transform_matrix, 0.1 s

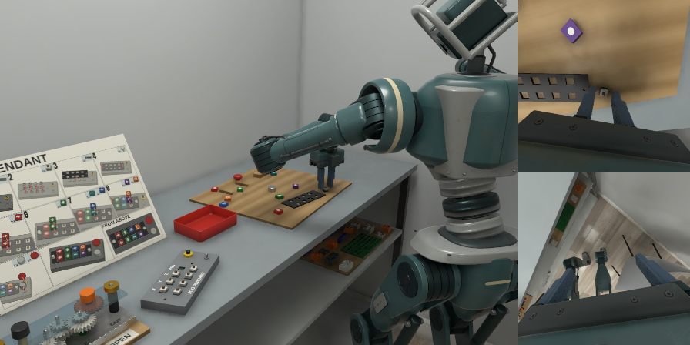R 358 -212 205, 0 0 -100, 0 -100 0, 110. L 392 226 33, 1 0 -100, 36 -93 0, 29. Base. Camera -919 695 549, 93 -17 -33, -18 -98 0
right matrix: 1.000 0.000 0.000 0.358 0.000 -1.000 -0.001 -0.212 0.000 0.001 -1.000 0.205; gripper: 0.110
left matrix: 0.933 0.359 0.007 0.392 0.359 -0.933 0.003 0.226 0.008 0.000 -1.000 0.033; gripper: 0.029
base: 0.000 0.000 0.000

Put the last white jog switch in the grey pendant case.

left matrix: 0.934 0.358 0.008 0.392 0.358 -0.934 0.003 0.226 0.009 0.000 -1.000 0.029
